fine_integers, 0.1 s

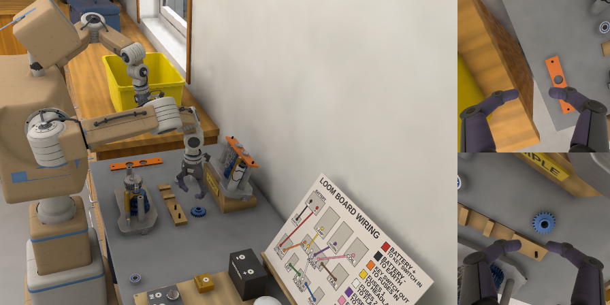R 453 -122 936, -1 1 -100, 45 -89 -1, 37, tips 0 -27 130, 0 26 131. L 409 317 1008, 15 -6 -99, -34 -94 0, 45, tips 0 31 130, 0 -30 130. Base. Camera 42 -1302 1865, 36 78 -51, 92 -38 7
45293,-12183,93614,-30459,-7295,71,3679,0,-2698,13015,0,2641,13092,40930,31692,100834,30543,-5421,2520,4486,0,3105,13009,0,-3042,13045,0,0,0

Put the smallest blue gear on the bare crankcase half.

47299,-13226,90868,-29989,-9292,-3,3697,0,-2692,13015,0,2650,13083,40901,31711,100867,30537,-5418,2514,4525,0,3107,13009,0,-3045,13080,-1,-1,0
